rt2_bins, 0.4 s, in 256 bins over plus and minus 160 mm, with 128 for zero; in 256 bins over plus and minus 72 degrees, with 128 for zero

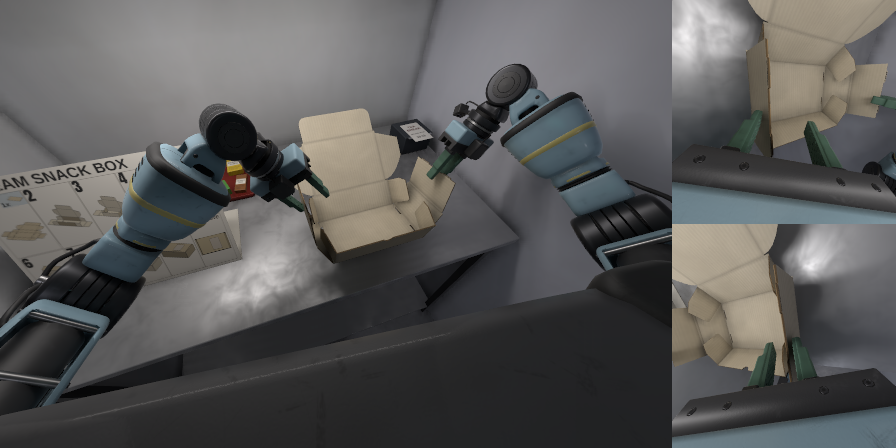R 553 -349 167, -5 42 -91, 11 -90 -42, 24. L 515 -26 183, 4 -54 -84, -3 -84 53, 60. Base. Head -11 53. Camera 168 -14 544, 59 -12 -80, -19 -98 0

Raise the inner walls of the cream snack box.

0 133 80 119 106 125 128 221 130 138 118 159 118 58 73 128 128 128 128 128
